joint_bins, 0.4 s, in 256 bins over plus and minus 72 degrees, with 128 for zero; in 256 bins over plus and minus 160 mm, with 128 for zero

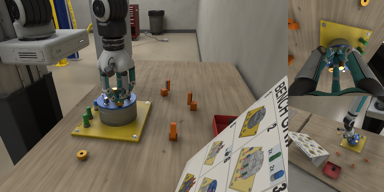R joints 26 20 126 0 34 -163, 434 -184 115, -1 0 -100, -73 69 1, 13, tips 0 -14 146, 14 -4 147, 9 12 147, -8 11 147, -13 -4 147. Torso joints 755. Base. Camera 626 -697 392, -19 87 -46, 98 20 -4

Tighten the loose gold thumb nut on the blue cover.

128 130 128 128 126 164 20 128 128 128 128 128 128 128 128 128 128 128 128 128 128 128 128 128 128 128
